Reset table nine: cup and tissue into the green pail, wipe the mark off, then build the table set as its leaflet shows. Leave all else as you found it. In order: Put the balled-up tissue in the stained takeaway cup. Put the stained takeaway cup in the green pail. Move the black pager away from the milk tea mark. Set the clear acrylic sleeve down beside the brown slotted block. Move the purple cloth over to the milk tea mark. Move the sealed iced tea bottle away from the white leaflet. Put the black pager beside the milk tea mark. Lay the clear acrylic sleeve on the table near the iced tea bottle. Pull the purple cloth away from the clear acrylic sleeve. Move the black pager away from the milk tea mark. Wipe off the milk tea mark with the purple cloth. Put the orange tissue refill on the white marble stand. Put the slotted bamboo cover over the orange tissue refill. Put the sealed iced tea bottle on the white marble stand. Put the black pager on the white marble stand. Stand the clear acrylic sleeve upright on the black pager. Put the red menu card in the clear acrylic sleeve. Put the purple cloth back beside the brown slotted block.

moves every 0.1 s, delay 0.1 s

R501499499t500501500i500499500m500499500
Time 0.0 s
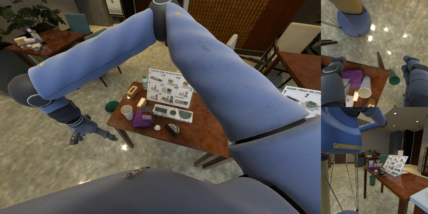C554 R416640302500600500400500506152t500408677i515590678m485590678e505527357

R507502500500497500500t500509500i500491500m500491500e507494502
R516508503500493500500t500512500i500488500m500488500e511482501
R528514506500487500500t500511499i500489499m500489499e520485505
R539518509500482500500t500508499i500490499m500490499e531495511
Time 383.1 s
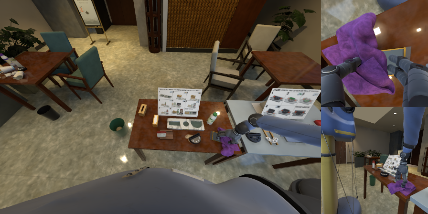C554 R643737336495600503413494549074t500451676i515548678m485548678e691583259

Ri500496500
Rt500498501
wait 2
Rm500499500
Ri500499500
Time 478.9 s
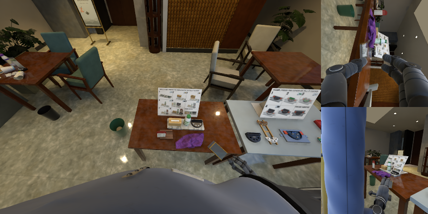C553 R642732293438501578500400502040t500468677i515531678m485531679e677622215

R499519500e472535481
R498520501e473532486
R497518502e475527488
R497511501e483518492
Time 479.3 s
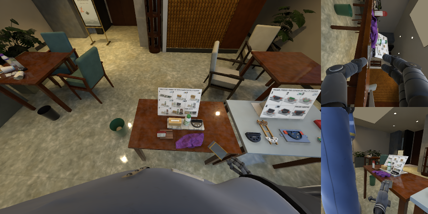C553 R642740293437496578503400497040t500468677i515531678m485531679e667635206

hold
hold
hold
hold
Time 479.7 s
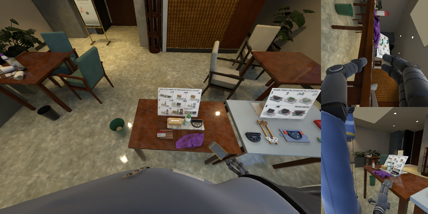C553 R641743293437496578503400497040t500468677i515531678m485531679e663639204

hold
R499498501
R498498502
hold
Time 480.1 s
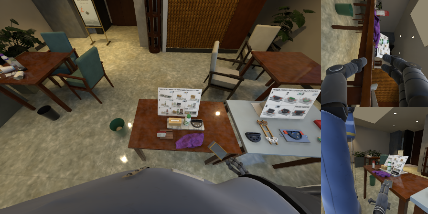C553 R642743293438496578503400497040t500468677i515531678m485531679e664639204

hold
hold
R496499505501501499500t500505500i500495500m500494499
R493500509
R492500510t500505500i500495500m500494500e495505499
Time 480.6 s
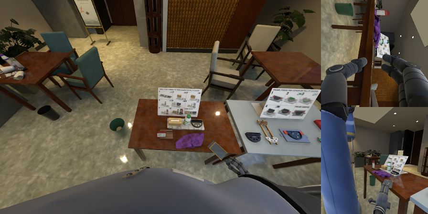C553 R641743294438496578502400497039t500469677i515530678m485530678e664639205

R492499509i500498500m500498500e497503497
R492499509500500499500t500508498i500494499m500494499e499502499
R492498509t500503499i500498499m500498499e500501500
R492497509t500507498i500494498m500494498
